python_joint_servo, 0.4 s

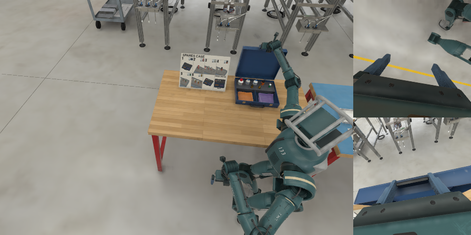R joints 81 94 -42 59 37 -77 32, 261 -888 361, 16 -81 -57, -98 -19 0, 80. L joints 98 64 -85 125 100 -98 -13, 361 247 167, 0 0 -100, -97 -26 0, 110. Torso joints 331. Base. Camera 475 711 1272, 20 -59 -79, -95 -32 0
right.servo_j([1.415, 1.634, -0.735, 1.035, 0.639, -1.338, 0.566])
right.gripper.move(0.080)
left.servo_j([1.716, 1.115, -1.488, 2.175, 1.747, -1.710, -0.235])
left.gripper.move(0.110)
torso.move(0.331)
base.move(0.000, 0.000, 0.000)

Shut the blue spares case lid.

right.servo_j([1.465, 1.733, -0.830, 1.268, 0.730, -1.507, 0.679])
right.gripper.move(0.077)
left.servo_j([1.757, 1.116, -1.530, 2.174, 1.757, -1.695, -0.239])
torso.move(0.330)
